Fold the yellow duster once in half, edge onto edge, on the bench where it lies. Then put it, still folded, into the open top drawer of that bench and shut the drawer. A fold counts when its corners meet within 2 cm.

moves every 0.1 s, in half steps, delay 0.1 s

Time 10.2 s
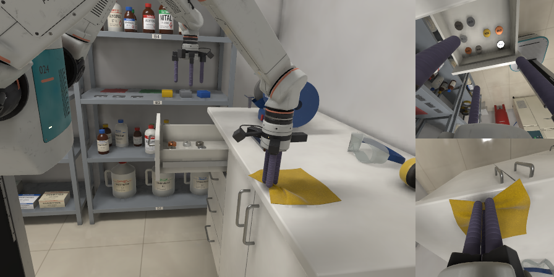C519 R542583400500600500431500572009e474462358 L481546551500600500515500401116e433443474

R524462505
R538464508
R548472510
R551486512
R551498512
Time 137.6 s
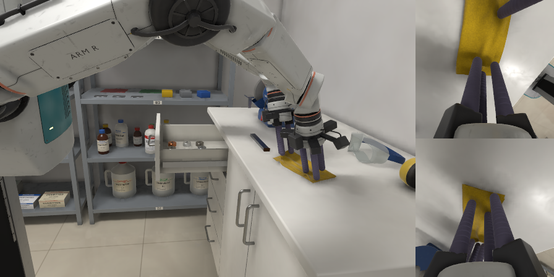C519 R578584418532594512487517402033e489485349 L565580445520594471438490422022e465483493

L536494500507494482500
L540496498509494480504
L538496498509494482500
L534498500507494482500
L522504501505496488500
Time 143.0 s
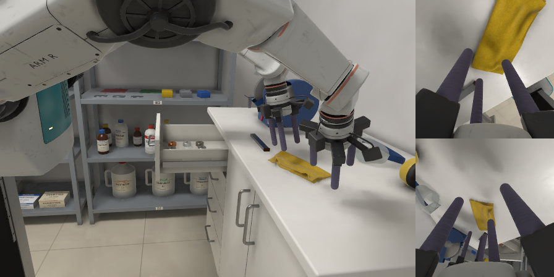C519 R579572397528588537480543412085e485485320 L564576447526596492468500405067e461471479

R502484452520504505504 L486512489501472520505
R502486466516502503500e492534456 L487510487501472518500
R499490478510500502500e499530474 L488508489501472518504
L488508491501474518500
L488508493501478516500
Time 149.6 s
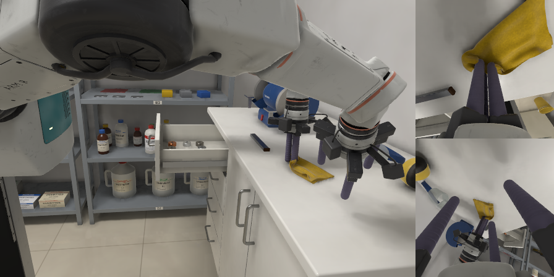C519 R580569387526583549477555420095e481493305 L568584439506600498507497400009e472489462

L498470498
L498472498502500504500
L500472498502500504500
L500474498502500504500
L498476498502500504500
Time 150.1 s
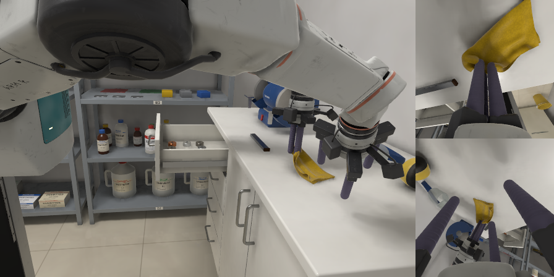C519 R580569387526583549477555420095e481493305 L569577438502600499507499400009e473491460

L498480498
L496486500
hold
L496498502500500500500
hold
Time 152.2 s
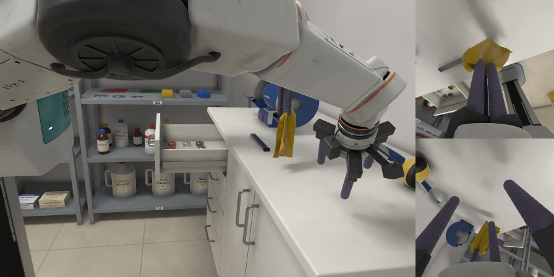C519 R580569387526583549477555420095e481493305 L555548443512599503492504400009e452459467

L447492566504514492500e451458554
L447494570504514490500
L449494570504514490500
L453494570504514492500
L461496570504512492500
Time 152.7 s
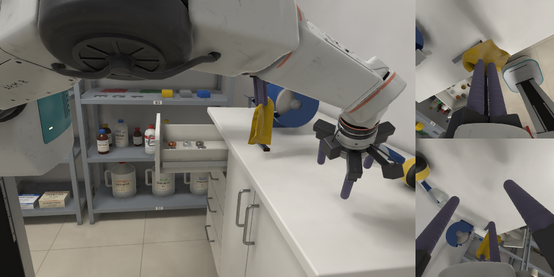C519 R580569387526583549477555420095e481493305 L543547460521598505480509402009e439448479

L467498573504512492500
L471500573504512492500
L473500573504510492500
L473500573504510492500
L473500569502510494500e469506557
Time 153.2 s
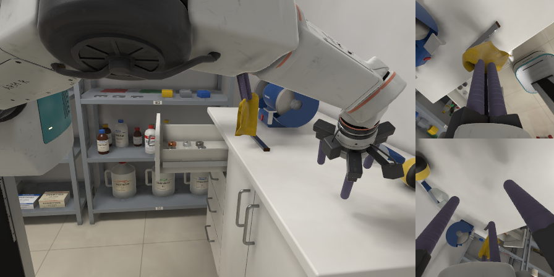C519 R580569388526583549477555420095e481493305 L533547482530595506469515406009e424444495

L477500561502510494500e473510553
L482502551504508494500e480508537
L486500535502504496500e489506524
L491498520502502498500
hold
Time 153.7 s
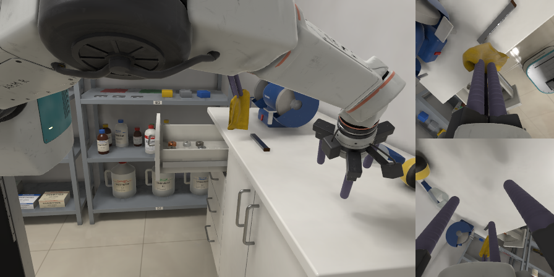C519 R580569388526583549477555419095e481493305 L529547495535594505464518409009e418445504

L498498502
L498498500
hold
hold
hold
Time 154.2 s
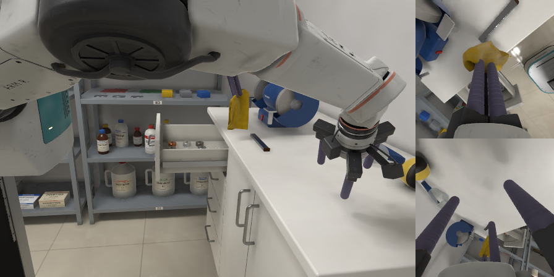C519 R580569388526583549477555419095e482493305 L529547496535593506463520409009e418445504

hold
L498498498
hold
hold
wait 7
L490498508
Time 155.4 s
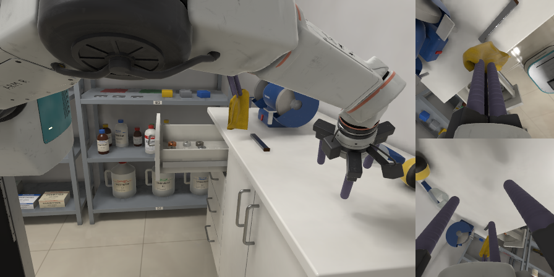C519 R580569388526583549477555419095e481493305 L529547496535593506463520409009e418444504

L479498515
L463500528
L450504540
L442506549
L440506551
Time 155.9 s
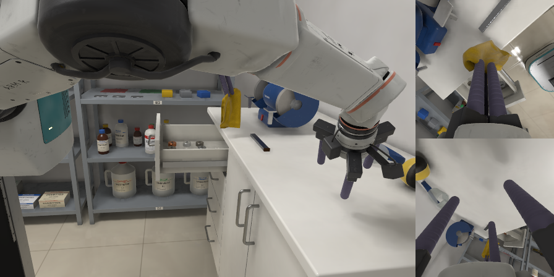C519 R580569388526583549477555420095e481493305 L520548503536593506463520409009e411444508

L456506538
L477504521
L487504513
L487504513
L485504513e493510518
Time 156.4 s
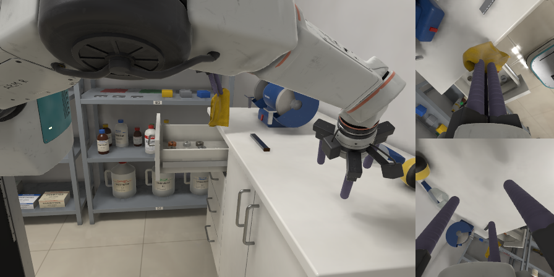C519 R580569388526583549477554419095e482493305 L512550512535593506463519409009e401445514

L483506511498502500500e490524542
L481506511498502502500e485548571
L485504517500500500500e480568589
L487508525e478580589
L483516531e478584583
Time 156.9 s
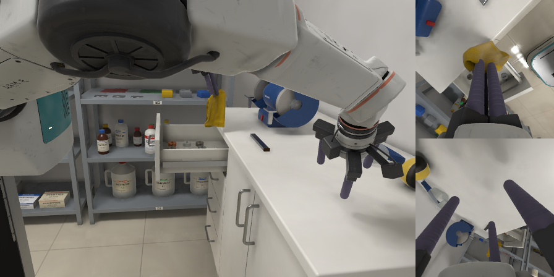C519 R580569388526583549477555419095e482493305 L508552516535594505463519409009e396454528

L480522533e479588573
L480526535e481588563
L480538537e484582551
L482552535e490572540
L487564527e501552526
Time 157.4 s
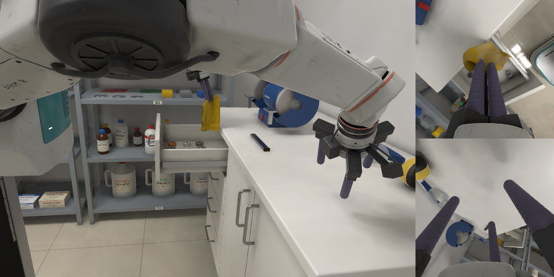C519 R580569388526583549477554419095e481493305 L503562527535593505463518409009e387483550

L493568520e509536516
L498566510e518526511
L500566502e522520507
L500564494502500498500e526514505
L500562492e528514503
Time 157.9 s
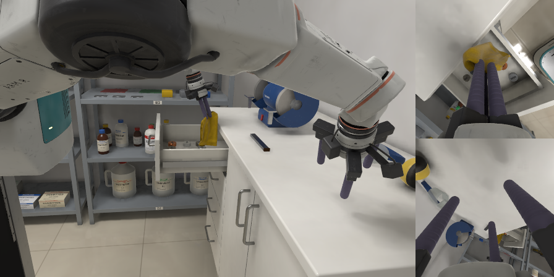C519 R580569388526583549477554419095e482493305 L503582529535594505463519409009e391490553

L500562492e528514503
L500562496500500498500
L498556504
L495552514500500496500
L495546524
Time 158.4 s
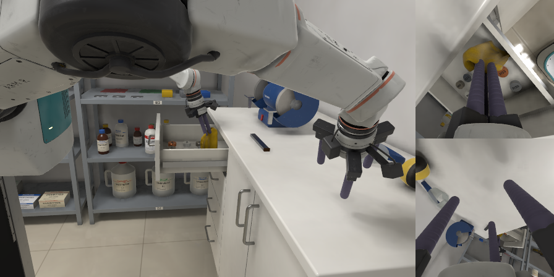C519 R580569388526583549477554419095e482493305 L503598529536593506463520409009e396493553

L495544532500500496500e495536512
L494542538500500494500
L494542538
L494540538502500496500
L494538538502500496500e510508500
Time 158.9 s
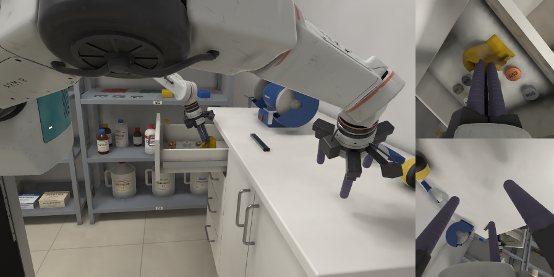C519 R580569388526583549477554419095e482493305 L503611539539592506464521409009e394503556

L494538536e512510501
L495536532500500496500e508514502
L495532530e506514502
L495526526
L495522520
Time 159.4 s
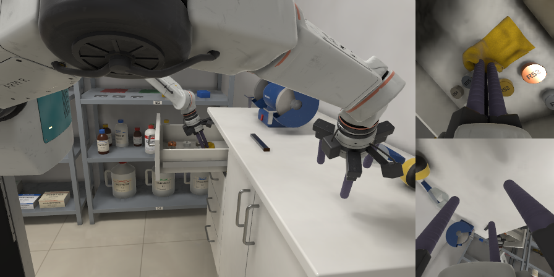C519 R580569388526583549477554419095e482493305 L502622549541591506464522409009e395508557

L499516514
L498510508
L498504506
hold
hold
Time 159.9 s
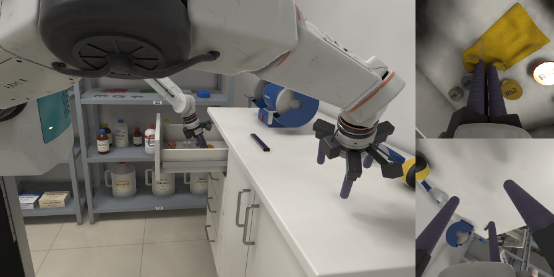C519 R580569388526583549477554419095e482493305 L502626552541591506464522409009e397508557

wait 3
L498496496
hold
hold
L496492498
L496488496
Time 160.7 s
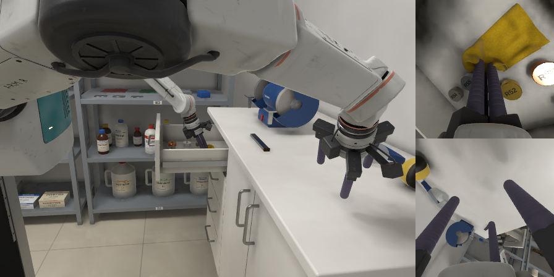C519 R580569388526583549477554419095e482493305 L502625552541591506464522409009e397508557

L496478496
L496470494
L496462492
L496458490e482498501
L497456488
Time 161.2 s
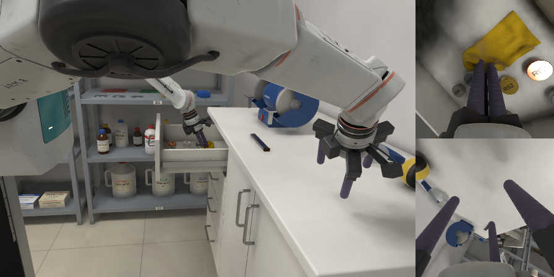C519 R580569388526583549477554419095e482493305 L501619551542591506464522409009e393507557

L497456484
L499456478
L499456474
L497458472e500480496
L500458468e502482496
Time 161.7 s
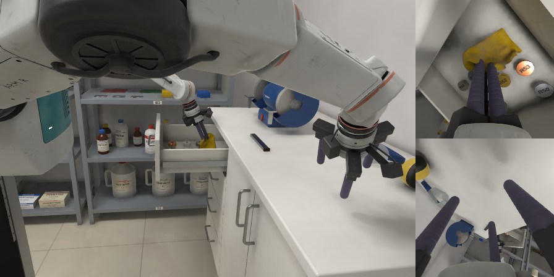C519 R580569388526583549477554419095e482493305 L502607545542591506465522409009e388504557

L500464468
L500468466
L502474464
L502478464
L502484464e520484495
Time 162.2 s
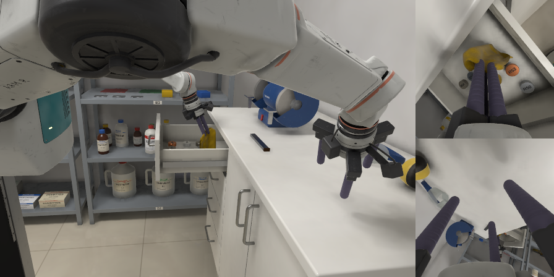C519 R580569388526583549477554419095e482493305 L502599536541591506465522409009e390498555

L502490464e522486495
L504494466e526484493
L504498466e530484491
L503498470e526486493
L501498474e522488493
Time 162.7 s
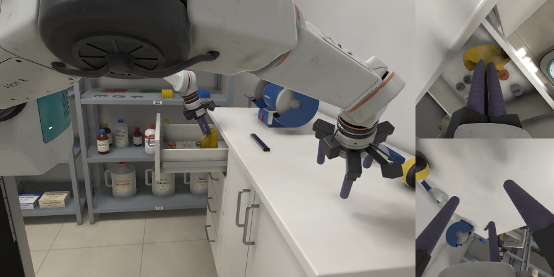C519 R580569388526583549477554419095e482493305 L504597527541591506464522409009e396494554

L499498482e518492495
L499496488
hold
hold
hold
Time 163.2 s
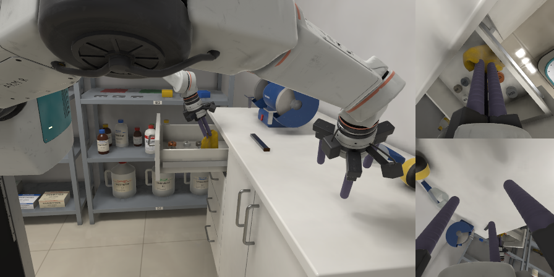C519 R580569388526583549477554419095e482493305 L504597523541591506464522409009e397493553

L498498500
hold
L498498500
hold
L498498500
hold
L498498500
hold
L498502500
L498506502
L496514508
L495520514
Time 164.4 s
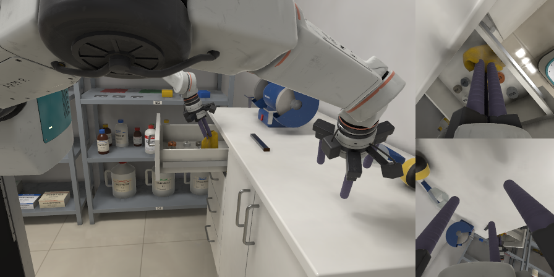C519 R580569388526583549477554419095e482493305 L504598524541591506464522409009e398493553

L495522520
L495524524
L495526528e500522506
L495526530e500522506
L495526532e502518504
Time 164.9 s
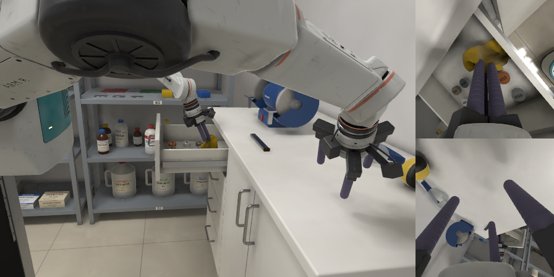C519 R580569388526583549477554419095e482493305 L503606530541591506464522409009e397498555

L494528534e502516504
L494528534e502518504
L495526532
L495528532
L495526530
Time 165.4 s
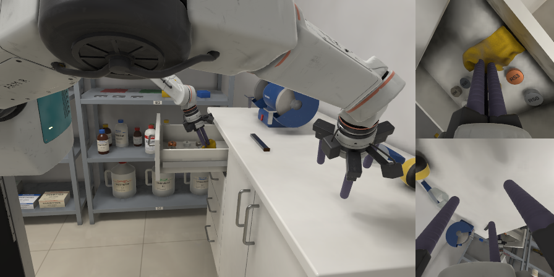C519 R580569388526583549477554419095e482493305 L503614539541591506464522409009e396503556

L495524528
L495524528
L495524524
L495522522
L495518520
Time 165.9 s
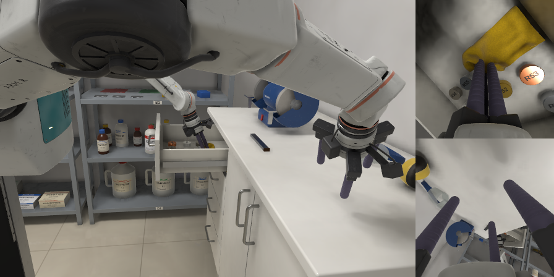C519 R580569388526583549477554419095e482493305 L502623548541591506464522409009e397506557

L497514516
L498508510
L498502504
L498500500
L496498500
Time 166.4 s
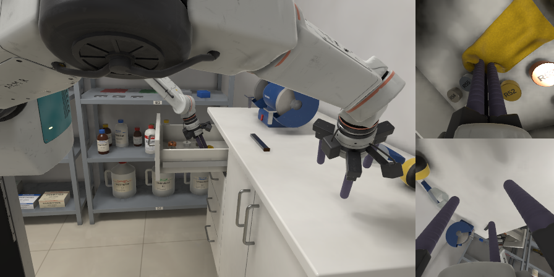C519 R580569388526583549477554419095e482493305 L502626551541591506464522409009e398507557

hold
hold
hold
hold
L498496498
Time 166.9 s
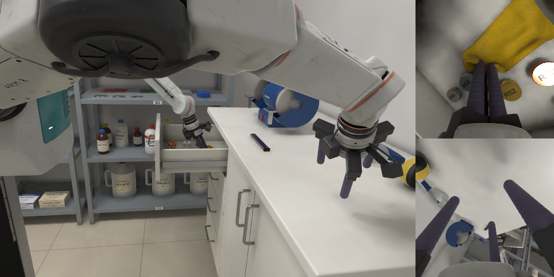C519 R580569388526583549477554419095e482493305 L501627552541591506464522409009e398507557

L498496496
hold
L498496498
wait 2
L498496500502500500517
hold
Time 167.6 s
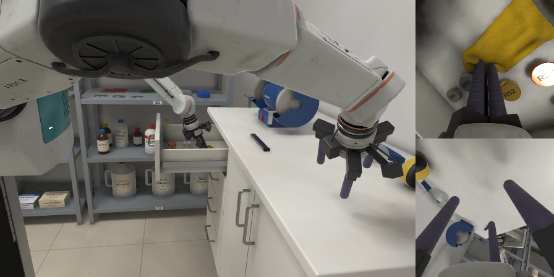C519 R580569388526583549477554419095e482493305 L501626551541591506464522409009e398507557

hold
hold
hold
hold
L498496498500500500505
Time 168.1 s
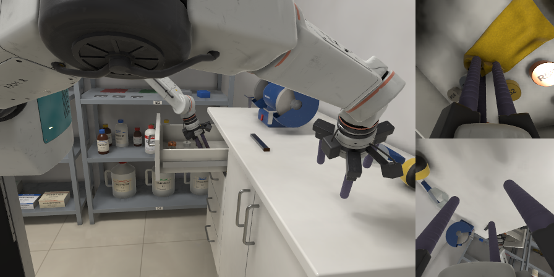C519 R580569388526583549477554419095e482493305 L501626551541591507464523409026e398507557

hold
hold
hold
L498496498500500498510
L498494498e496506502
L494486498500500500503
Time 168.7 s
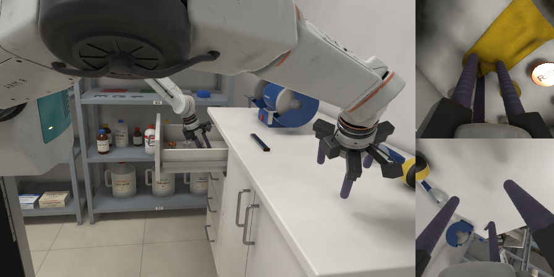C519 R580569388526583549477554419095e482493305 L501626551542591506464523409041e398507557

L486472497
L482466499e464510504
L484470497e466520504
L484474499e464530504
L484474499e458546504
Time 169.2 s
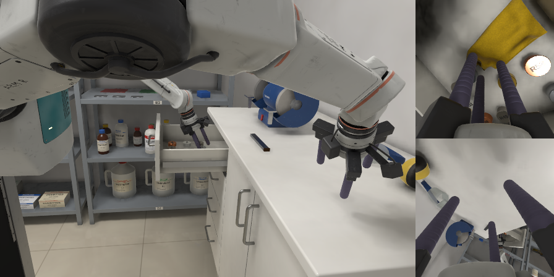C519 R580569388526583549477554419095e481493305 L498619551542591506464523409044e386513558

L488476493e458566502
L492480490500500500500e460584498
L488482495e458596492
L484482503e463590486
Le482546491
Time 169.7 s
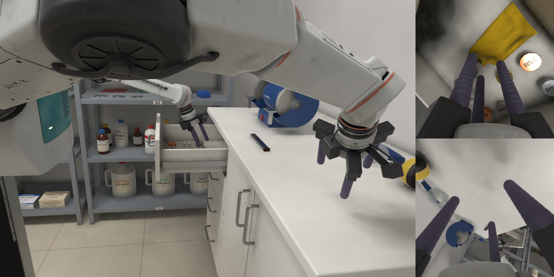C519 R580569388526583549477554419095e482493305 L497615550542591506464522409044e375533558

hold
hold
hold
L498496498504502500500
L498498500506504500500e516458509
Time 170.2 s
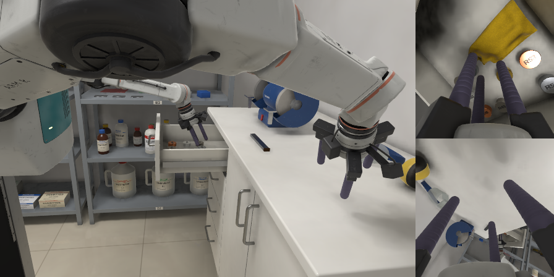C519 R580569388526583549477554419095e482493305 L496614551542591507464524410044e373539557

L500500500510508502500e531424513
L502500502512512503500
L504498504514514503500e554392507
L506500502518518505500
L508502502522522505500
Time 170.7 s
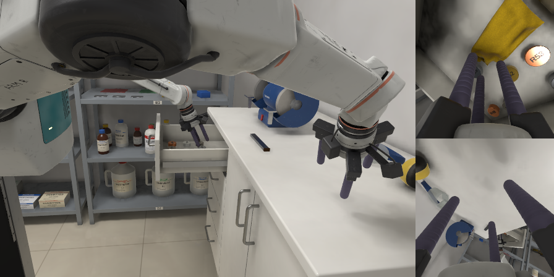C519 R580569388526583549477554419095e482493305 L498615552540591513455532417044e380523559

L510504500522522505500
L508502502522522505500
L508502504522522503500
L510502504522520503500
L510502502520518503500
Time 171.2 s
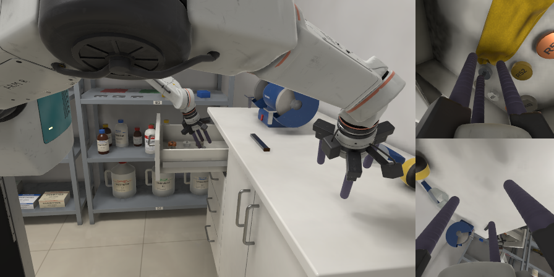C519 R580569388526583549477554419095e481493305 L501617553540588524436546439044e396506557

L508502500518516503500
L504500500512510503500
L500498500506506502500
hold
hold
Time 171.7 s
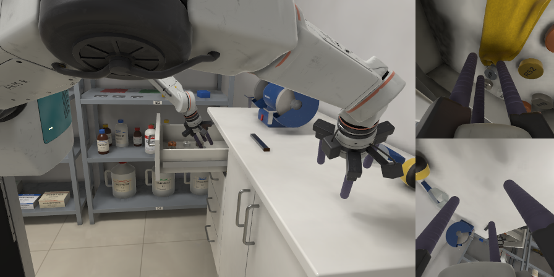C519 R580569388526583549477554419095e481493305 L503618553541587529430550450044e400504556

L498498500
hold
L498500500
L498502500502498500500
L500508502502494500500
L502514504500492500500
L504518504500494500500
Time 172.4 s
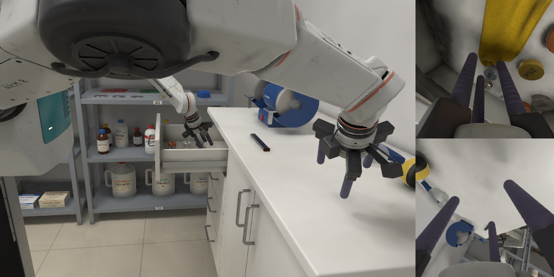C519 R580569388526583549477554419095e481493305 L503619554540586531431550448044e402504555

L504518502500494498500
L502516498500494498500
L502512496
L502510494
L502508494
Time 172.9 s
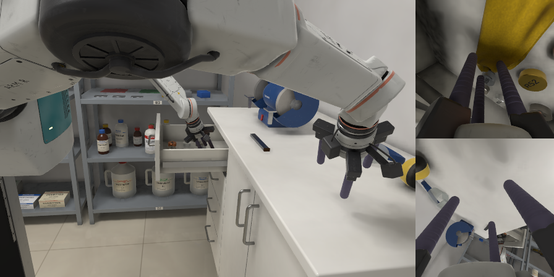C519 R580569388526583549477554419095e481493305 L504624554539586533434550445044e408504554

L500508494
L500508496500500500500
L498506496
L498502498
hold
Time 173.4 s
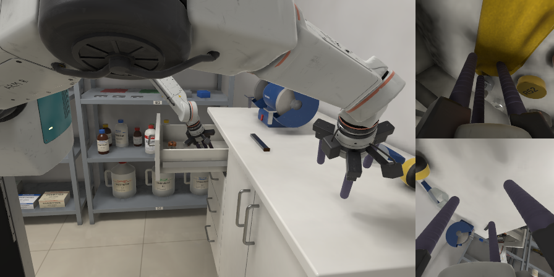C519 R580569388526583549477554419095e481493305 L505628553538586532434550445044e411505553

hold
hold
L498500498
L498502498
L498504500
L498504500
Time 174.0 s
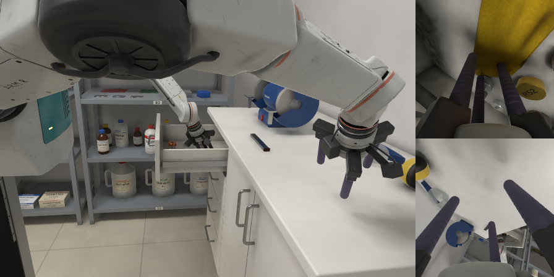C519 R580569388526583549477554419095e481493305 L505628553539586532434550445044e412505553

L498504498
L498504500500500500506
L498504502
L496502504500500500512
L496502506
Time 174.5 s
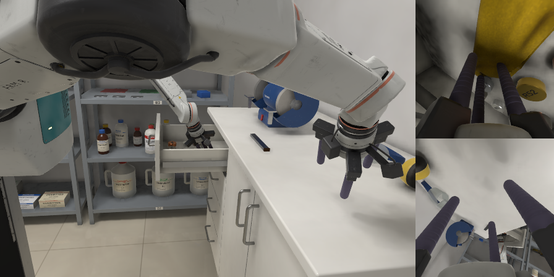C519 R580569388526583549477555419095e482493305 L505628553539586533434551445048e412505553

L496504506500500500507
L494504508
L494504508500500502507
L494504508
L494504506502500502507
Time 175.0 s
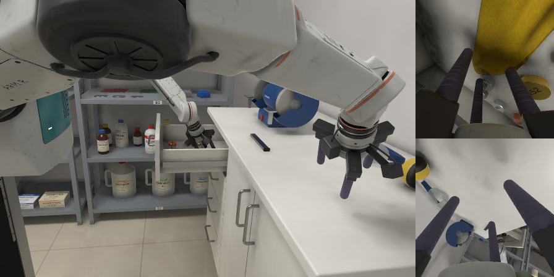C519 R580569388526583549477555419095e482493305 L505628555539586532434550444067e410506554

L494502508
L494504508502500502506
L494502508
L494504508
hold
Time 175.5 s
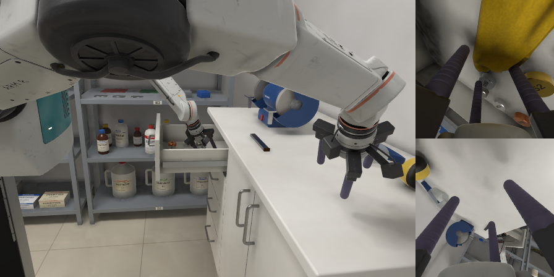C519 R580569388526583549477554419095e482493305 L505627556539586532434550444079e409505554

hold
hold
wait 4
L498496500500500500500
L496494502500500500489
L496488500
